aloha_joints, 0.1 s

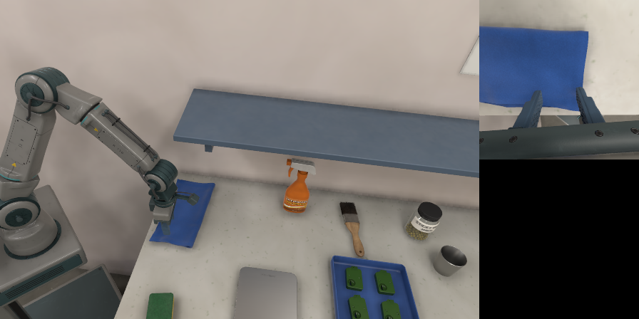R joints 1 24 -45 115 25 51 -17, 411 -260 938, 3 4 -100, -67 -74 -4, 48. Torso joints 470. Camera 138 -886 1811, 49 56 -67, 78 -62 6
[0.019, 0.412, -0.778, 2.000, 0.428, 0.891, -0.298, 0.43, 0.470]

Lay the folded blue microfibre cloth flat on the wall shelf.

[-0.014, 0.466, -0.814, 1.939, 0.417, 0.976, -0.131, 0.43, 0.470]
